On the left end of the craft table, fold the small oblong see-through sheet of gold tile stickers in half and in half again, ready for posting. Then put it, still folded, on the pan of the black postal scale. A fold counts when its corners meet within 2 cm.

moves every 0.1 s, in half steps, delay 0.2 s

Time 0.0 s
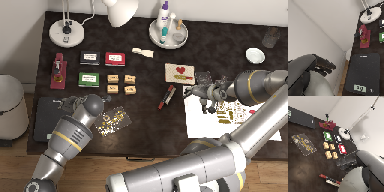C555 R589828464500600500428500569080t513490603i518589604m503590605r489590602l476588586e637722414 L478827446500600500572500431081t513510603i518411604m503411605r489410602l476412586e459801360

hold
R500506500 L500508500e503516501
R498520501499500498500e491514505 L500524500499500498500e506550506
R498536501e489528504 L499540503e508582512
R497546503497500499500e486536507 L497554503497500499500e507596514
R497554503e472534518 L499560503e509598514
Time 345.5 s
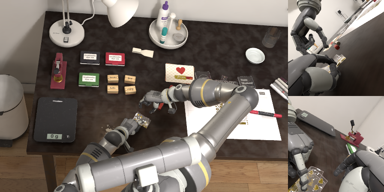C555 R549886492477597492408481535022t513515605i513563605m505536562r492534555l482533550e626797453 L538903474521593531449538423000t527435580i524408602m505467554r492468550l482468546e474859378

hold
Rt500497500i500504501m500500503r500499501
Rt500490501i501512501m499503517r500498510l501498505 Li499503502
Rt500481500i503519500m498521535r498510534l501500522
Rt500479499i504518499m498541537r496538545l497520539
Rt500484497i504512498m499548523r497551535l493550532
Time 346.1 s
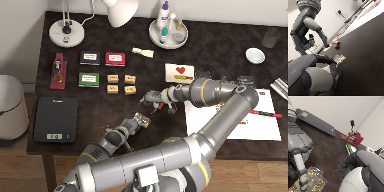C555 R549886492477597492408482535048t513501606i515579606m504546591r491535579l484530565e626797453 L538903474521593531449538423000t527435580i524408602m505467554r492468550l482468546e474859378

Rt500492498i502507498m500529509r500542513l493550514
Ri501503499m500516500r501524500l497534496 Li500503501
Rm500507500r501511498l500512496
R499500498501498502500t500503501i501500500m500500499r500502499l501503499
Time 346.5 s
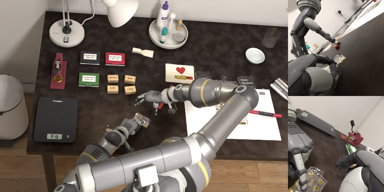C555 R549886492477597492408482535080t513490603i517586605m503585606r490584604l476581589e626797453 L538903474521592532449538423000t527435580i524408602m505467554r492468550l482468546e474859378

R495498491508492506500t500504501i500497500r500497499
R490498484514488510500t500506501i500495501m500495500r500495500l500498501 Li500503500
R490498482517486513500t500506501i500498500m500495500r500496500l500497502
R491500486518486515500t500507500i500499499m500494500r500494500l500496502
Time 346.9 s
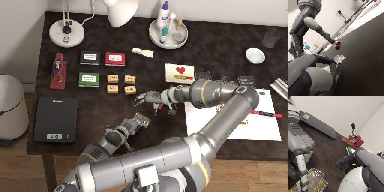C555 R548885490472596497407474527074t513495605i517580607m503584605r490584602l477584588e628798451 L538903474521592531449538423000t527435580i524408602m505467554r492468550l482468546e474859378

R493502487516486516500t500508500i500498498m500492500r500492500l500494503
R493504487514486516500t500504500i500503499r500490500
R493504492510486516500t500505500i500509498m500493500r500490500l500494502
R494506496505486513500t500507500m500494500r500495500l500495501
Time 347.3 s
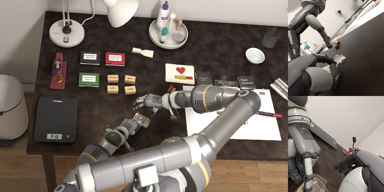C555 R546886488462593504409462516062t513502605i517578606m503576605r490576602l477578591e629801450 L538903474521593531449538423000t527435580i524408601m505467554r492468550l482468546e474859378

R494510496502488512500t500510500m500492500r500495500l500493501 Li499503502
R494512496500492513500t500510500m500491500r500494500l500492500
R493512498501496510500t500510500m500490500l500490500
R492514501500498506500t500503500m500495500r500495500l500496500
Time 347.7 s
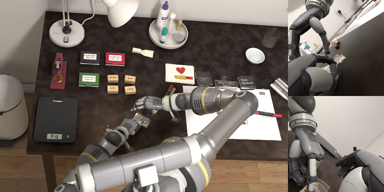C555 R544887487452588503413452506050t513513605i517587605m503566605r490566602l477567592e628805452 L538903474521593531449538423000t527435580i524408602m505467554r492468550l482468546e474859378

R494516500t500502500m500496500r500495500l500496500
R496516501t500499500i500499501m500499500r500504500l500506500 Li500503501
R496514499t500503499i500497501
R497514499t500500499i500498501m500499500r500497500l500499500
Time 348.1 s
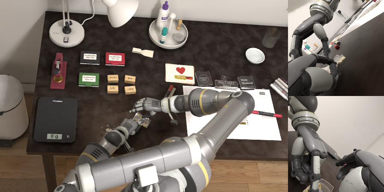C555 R543890487450587503413450506045t513516605i517587605m503561605r490563602l476565592e626808453 L538903474521592531449538423000t527435580i524408602m505467554r492468550l482468546e474859378

R500512500t500503500i500497500r500495500l500497500
R500512500i500494500r500495500l500497500
R500512500i500491499r500498500l500497500
R498510501t500499500i500490499m500502500r500500499l501499500
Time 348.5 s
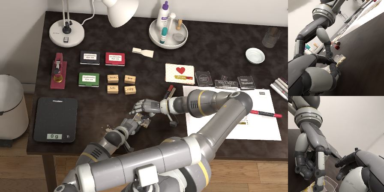C555 R543893486450587503413450506039t513518604i517581606m503560605r490562603l476565592e625809454 L538903474521592531449538423000t527435580i524408602m505467554r492468550l482468546e474859378

R498508501i500491500r500501500
R498508501i500491500
R498508501i500495500
R498510501i500495500
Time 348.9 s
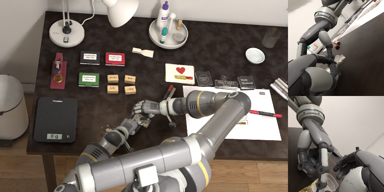C555 R542895487450587503413450506032t513519604i517567605m503562605r490562602l477564592e624810455 L538903474521593531449538423000t527435580i524408602m505467554r492468550l482468546e474859378

Ri500495500
Rt499501500i500499500m500499500r500497500l500497500
Rt499495501i500497500r500500499l500500499 Li501503500
Rt499494501
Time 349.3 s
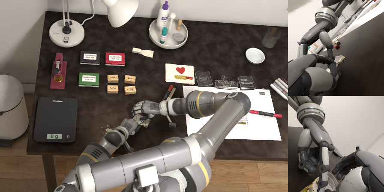C555 R542895487451587503413450506027t513522604i517563605m503561605r490561602l477563592e624811455 L538903474521593531449538423000t527435580i524408602m505467554r492468550l482468546e474859378

Rt499492501r500501500l500501500
Rt499492501m500501500 L500498500i501503501
Rt499491501 L499492498
Rt499490501 L497486492
L495484487
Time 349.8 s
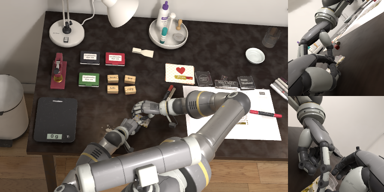C555 R542895487450587503413450506028t513521604i517561605m503562605r490562602l477564592e624811455 L538902474521593531449538423000t527435580i524409602m505467554r492468550l482468546e474859378

R500506500501490502500t498489502 L489482476i500498500
R499506498501478502500 L485480465
R499508498501472502500t498489501 L480486456
R502508499499470503500t498488501 L478490449
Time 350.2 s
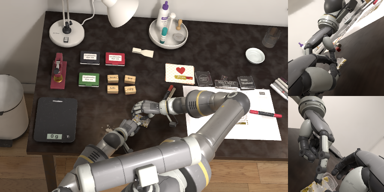C555 R542895486449586499414449499029t513520604i517561605m503562605r490562602l477564592e623812456 L536898468521593531449538423000t527435580i525409602m505467554r492468550l482468546e469861374

R502510499499468503500 L476494445
R501508497499468503500t499487501 L476498443e461510455
R501508497499470503500t498486501 L480500454
R501510497500468500500 L485502469
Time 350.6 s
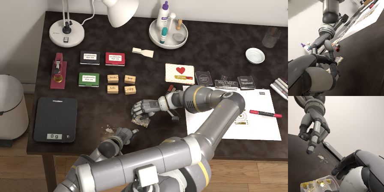C555 R542895485449585487418447479029t512520604i517561605m503562605r490562602l477564592e619816458 L531896456521593531449538423000t527435580i525408602m505467554r492468550l482468546e461864363

R503510497500468500500t499486500 L494502483
R504510499499468498500t499485500 L498502494
R504510499499468498500 L500500500
R501508497500468500500t500484501
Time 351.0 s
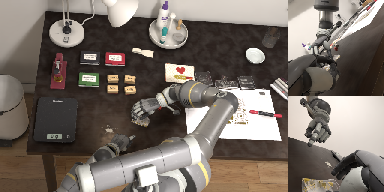C555 R542895484453585475425447461029t512520604i517561605m503562605r490562602l477564592e614820461 L529897451521593531449538423000t527435580i525408602m505467554r492468550l482468546e458865359

R503508497500466500500
R504510499499466498500t501484501
R504510499499468498500e457516517
R504510499499468498500t502482500i500501500r500501500l500501500
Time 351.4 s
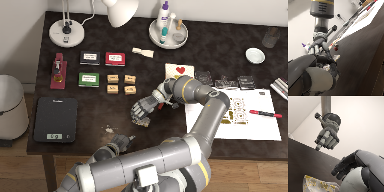C555 R543894484461585464437447443030t511519604i517561605m503562605r490562602l477564592e607824464 L529897451521593531449538423000t527435580i525408602m505467554r492468550l482468546e458865359

R501510497504470494500m500501500
R500512494511472490500t502482500
R501512491517474488500t502481500i500502500m500501500r500502500l500502500
R501512491519474487500t502481500m500501500
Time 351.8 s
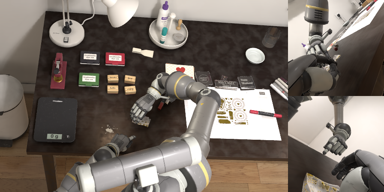C555 R543895483474589462451454426033t512517604i517562605m503563605r490563602l477564592e601825466 L529897451521593531449538423000t527435580i525408602m505467554r492468550l482468546e458865359

R502514493521480486500
R500516494524490483500t502482500
R500516494528496482500t502483500
R502518495528496482500t502484500
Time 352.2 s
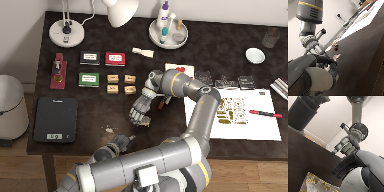C555 R543895481487595473456470415037t512514604i517564605m503564605r490564602l477566592e602821467 L529897451521593531449538423000t527435580i525408602m505467554r492468550l482468546e458865359

R502518495525496481500t502487500
R501518497526496482500t502489500
R501516497518498490500t501493500
Rt500498500
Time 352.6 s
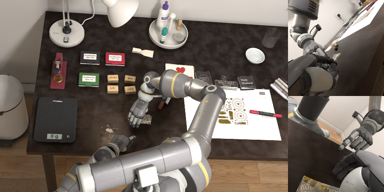C555 R543897481501600494457495410045t514505605i517564605m503564605r490564602l477566592e605818466 L529897451521593531449538423000t527435580i525408602m505467554r492468550l482468546e458865359

R504510501499500498500t500502500
Rt500504500
R503510501t500505500
Rt500507501
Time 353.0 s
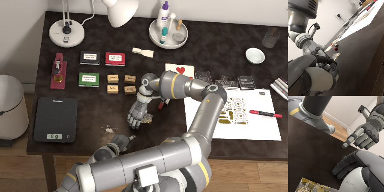C555 R543897481503600498457499410046t513505604i517564605m503564605r490564602l477566592e605817466 L529897451521593531449538423000t527435580i525408602m505467554r492468550l482468546e458865359

Rt500509501
Rt499510500
Rt499511500
Rt499512499
Rt500512499
Rt500511499
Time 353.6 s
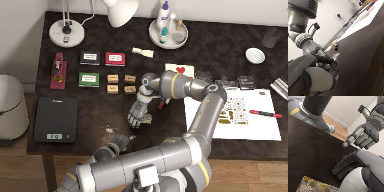C555 R543897481503600498457499410039t512512605i517564605m503564605r490564602l477566592e605817466 L529897451521593531449538423000t527435580i525408602m505467554r492468550l482468546e458865359

Rt500509499
hold
hold
hold
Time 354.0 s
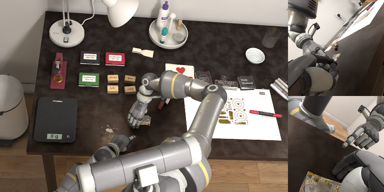C555 R543897481503600497457499410032t512519604i517564605m503563605r490564602l477566592e605817466 L529897451521593531449538423000t527435580i525408602m505467554r492468550l482468546e458865359

R503510501i500499500m500499500r500499500
R503510503t500501501i500496500m500496500r500496500l500497500
R503510503500498500500i500495500m500495500r500495500l500496500
R506510504t500501501i500495500m500495500r500495500l500496500
R506510504t500501501i500495500m500495500r500495500l500496500
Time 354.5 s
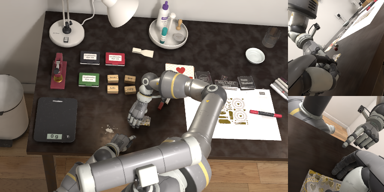C555 R544897482503600497457499410027t512522604i517562605m503562605r490562602l477564592e605817466 L529896451521593531449538423000t527435580i525408602m505467554r492468550l482468546e458865359

R505510507499500498500i500498500m500499500r500494500l500494500
R505510507501498497500t501505499i500496499m500497499r500493500l500493500
R506510506t501508498i500495499m500496499l500494500
R506510504t500508498
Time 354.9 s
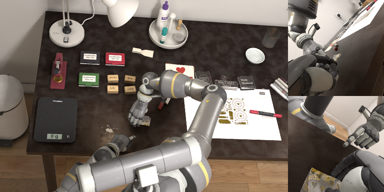C555 R544897483503600498458500409021t513524604i517557605m503559605r489558603l477558592e605817466 L529896451521593531449538423000t527435580i525408602m505467554r492468550l482468546e458865359

Ri500496499r500496499
Ri500496499m500497500r500496499l500499500
Rt500507498m500496499l500499500
Rt499506498
R506510504504500499500t499505499m500497500l500499500
R506510506508500499500t499504499
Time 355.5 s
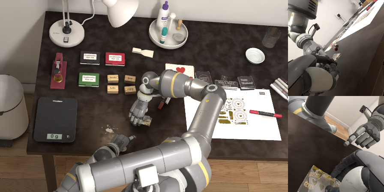C555 R544897483503600498458500409015t514528603i517554605m503556605r489554603l477553592e605818466 L529897451521593531449538423000t527435580i525408602m505467554r492468550l482468546e458865359

R506508506514500497500
R506506506516500497500l500499500
R505506507512500498500
R504506505i500498500m500499500r501499500
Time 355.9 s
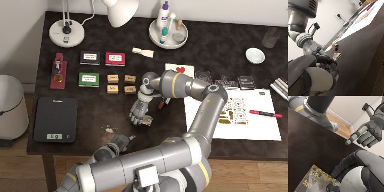C555 R545897484504600507459508409010t513531603i517553604m503554604r489552602l477552592e607816466 L529897451521593531449538423000t527435580i525408602m505467554r492468550l482468546e458865359

Rt500501500
Ri500498500
Rm500499500l500499500
R503506503i500498500r500499500
R503500503498500501500
R503494503496500501500t500502500i500498500
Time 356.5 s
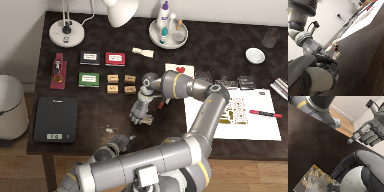C555 R545897485504600509459510409009t513531603i517552605m503553605r490551602l477551592e607816465 L529896451521593531449538423000t527435580i525408602m505467554r492468550l482468546e458865359

R501484502494500502500m500499500r500499499
R500474500492500503500i500498500l500499500
R500472500491500503500t500502500m500499500
R501476502489500506500i500498500m500498500l500498500
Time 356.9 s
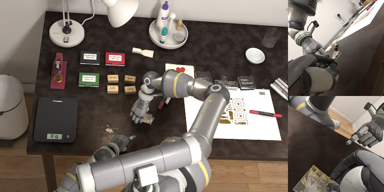C555 R545894485503600505459505409006t513533603i517550605m503552605r490550602l477550592e608815465 L529896451521593531449538423000t527435580i525408602m505467554r492468550l482468546e458865359

R501486502t499495502i500501501m500500501r500500501
Rt499499502i500498501m500497501r500497501l500495500
Rt499501501i500496500m500496500l500494500
Rt500504500i500494500m500495500r500495500l501494500
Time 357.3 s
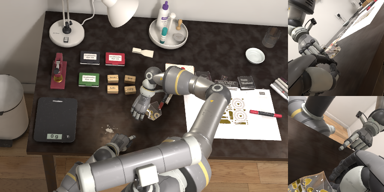C555 R545890485500600500459500409007t513530604i517550606m503551605r490549602l476547592e608815465 L529897451521593531449538423000t527435580i525408602m505467554r492468550l482468546e458865359

Rt500505500i500494500m500495500r500495500l501495500
Rt500504500i500494499m500495500r500495500
R500500500t500505500i500494498m500494500r500495500 L500500500
Rt500506499m500494499r500495500
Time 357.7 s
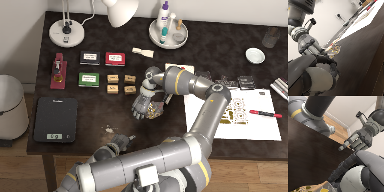C555 R545890485500600500458500409000t512534605i518544606m503544606r490543603l477541592e608815465 L529897451521593531449538423000t527435580i525408602m505467554r492468550l482468546e458865359

Ri500498500m500498500
Rt501508497i499496499m500499499
R500500500t501510496i499494498m500499498
Rt501510497
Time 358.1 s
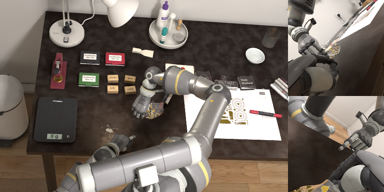C555 R545890485500600500459500409000t512536605i518544606m503541606r490539603l477540592e608815465 L529897451521593531449538423000t527435580i525408602m505467554r492468550l482468546e458865359

hold
Rm501498499
hold
hold
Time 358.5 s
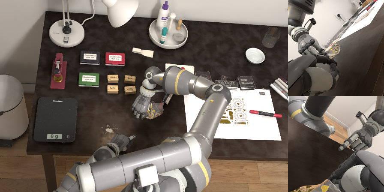C555 R545890485500600500459500409000t512537605i518543606m503542605r490538603l477540592e608815465 L529897451521593531449538423000t527435580i525408602m505467554r492468550l482468546e458865359

hold
Rm500497499
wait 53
R500498500
R494488494500504500500t501507497i500495498m500499499r499501500l500501500
R487474488500508500500t501504498i500496498r499502500l499503500
R484462484500516500500t501497500i500502500m500504500r500505499l499506500
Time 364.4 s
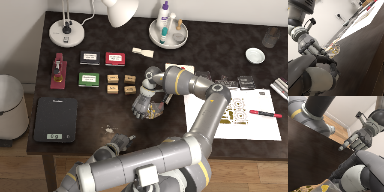C555 R544888484500600500457500410000t512537605i518543606m503542605r489539602l477540592e609814465 L529897451521593531449538423000t527435580i525408602m505467554r492468550l482468546e458865359

R484454484500526500500t501498500i499500500m500501500r500505500
R483448489500534500500t500496500i500503500m500504500r500507500l500505500
R485448495500536500500t500499500i500500499m500501500r500503500l501502500
R491462499500534500500t500496500i500504499m500504500r500505500l500504500
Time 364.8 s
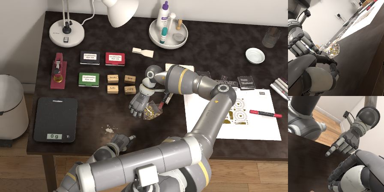C555 R541879481500600500442500419000t512534605i518545606m503544605r489544602l476546592e614811462 L529897451521593531449538423000t527435580i525408602m505467554r492468550l482468546e458865359

R496478501498532501500t500493500i500507500m500506500r500507500l500507500
R499484503499532503500t500490500i500510500m500509500r500508500l500510500
R499486503501532502500t500489500i500511500m500511500r500508500l500508500
R499486503500530500500t500489500i500510500m500511500r500509500l500508500
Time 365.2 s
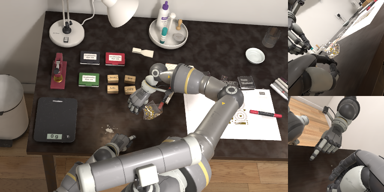C555 R540873481500600500423500437011t512528605i518551605m503551605r489552602l476553592e619808459 L529897451521593531449538423000t527435580i525408602m505467554r492468550l482468546e458865359

R499486504500530500500t501500500i500499500m500499500r500501500l501500500
R501488504500532500500t501500500i500499500m500499500r500501500l501501500
R503492503500532500500t500498500i500502500m500502500r500503500l500504500
R503492503500534500500t500492500i500508500m500508500r500508500l500509500
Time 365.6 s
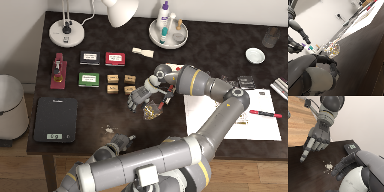C555 R540869482500600500408500460022t513522605i518557605m503557605r489557602l477559592e624806455 L529897451521593531449538423000t527435580i525408602m505467554r492468550l482468546e458865359

R501492504500534500500t500492500i500508500m500508500r500508500l500508500
R502492506500532500500
R504494505500532500500t500500499i500499500m500499500r500499500l500499499
R504494505500532500500t500498500i500502500m500502500r500502500l500501500
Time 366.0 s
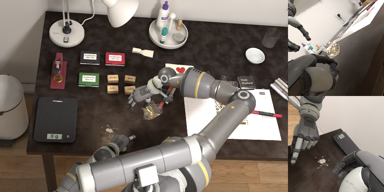C555 R540868483500600500402500481038t513514605i518565605m503565605r489565602l477567592e627805452 L529897451521593531449538423000t527435580i525408602m505467554r492468550l482468546e458865359

R503496503500532500500t500496500i500504500m500504500r500504500l500504500
R503496503500534500500
R503496503500534500500
R504496505500532500500e514500486
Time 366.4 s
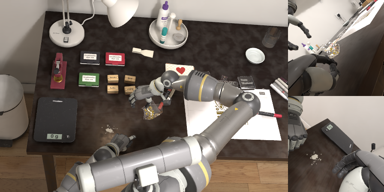C555 R541867484500600500400500510045t512511605i518568605m503568605r489569602l477570592e630803449 L529897451521593531449538423000t527435580i525408602m505467554r492468550l482468546e458865359

R504496505500530500500
R501498502501520502500
hold
hold
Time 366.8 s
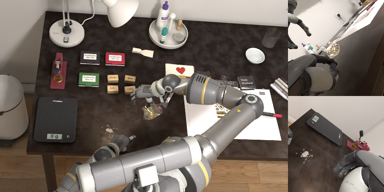C555 R542866485499600500404499528045t512510605i518569605m503569605r489569602l477571592e632802447 L529897451521593531449538423000t527435580i525408602m505467554r492468550l482468546e458865359

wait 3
R502500499
R502500499499500498500
hold
hold
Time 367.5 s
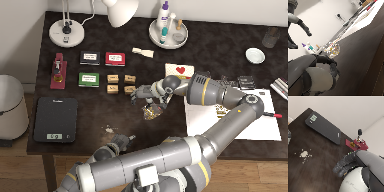C555 R542866485500600500404500528045t512510605i518569605m503569605r489569602l477571592e632802447 L529897451521593531449538423000t527435580i525408602m505467554r492468550l482468546e458865359

hold
R529502498500508500500
R559504498500516500500
R582508497501522502500
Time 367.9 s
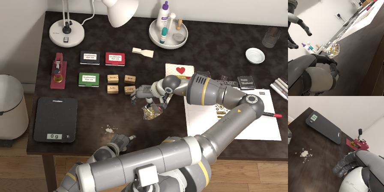C555 R546867485500600500405500532045t512510605i518569605m503569605r489569602l477571592e634802445 L529897452521593531449538423000t527435580i525408602m505467554r492468550l482468546e458865359

R588514497500524500500
R565512498500518500500
R534508499500508500500e515498476
R521506499499506498500e515524478
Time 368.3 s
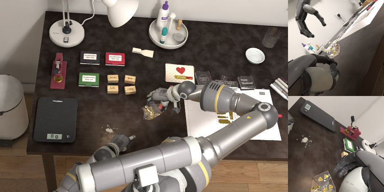C555 R561869484500600500410500545046t512510605i518569605m503569605r489569602l477571592e642796433 L529896451521593531449538423000t527435580i525408602m505467554r492468550l482468546e458865359

R521504499500506500500e520556467
R516504497500506500500e520572465
R512504498500506500500e513558472
R514506497500506500500e509536478
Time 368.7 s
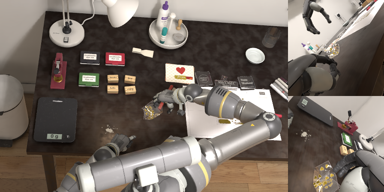C555 R565870483500600500413500549046t512510605i518569605m503569605r489569602l477571592e646806427 L529897451521593531449538423000t527435580i525408602m505467554r492468550l482468546e458865359

R518506496500504500500e507524478
R518504498500504500500e509518478
R522506496500506500500e507510478
R532510493500508500500e510506469
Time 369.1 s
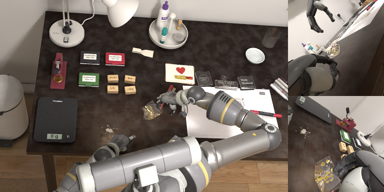C555 R569871483500600500415500552046t512510605i518569605m503569605r489569602l477571592e647813422 L529897451521593531449538423000t527435580i525408602m505467554r492468550l482468546e458865359

R527510493500508500500
R511504496
R504500499
hold
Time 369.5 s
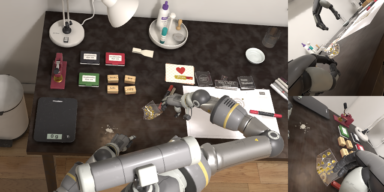C555 R574873482500600500417500556046t512510605i518569605m503569605r489569602l477571592e649813417 L529897451521593531449538423000t527435580i525408602m505467554r492468550l482468546e458865359

hold
R486472477500484500500
R475446458500470500500
R480460469500478500500
